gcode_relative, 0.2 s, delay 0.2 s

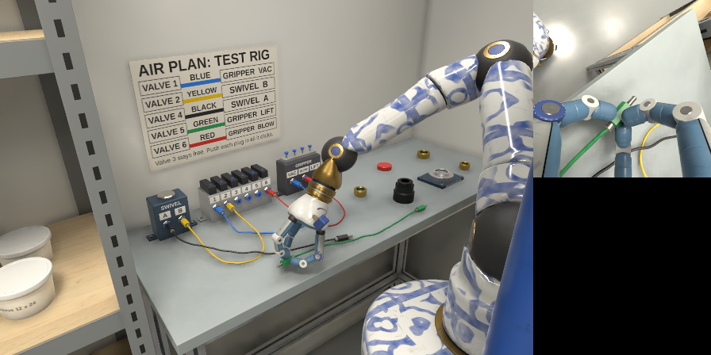R 379 205 38, -12 57 -81, 77 58 29, 9, tips 0 -15 132, 7 4 129, -12 8 132. Base. Camera -224 462 532, 85 -32 -41, -37 -93 -5

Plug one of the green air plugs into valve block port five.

G91 G1 X0.0 Y0.0 Z0.0 A0.0 B0.0 C0.0 S0.0
M100 (middle) 1.1 -0.9 -0.8
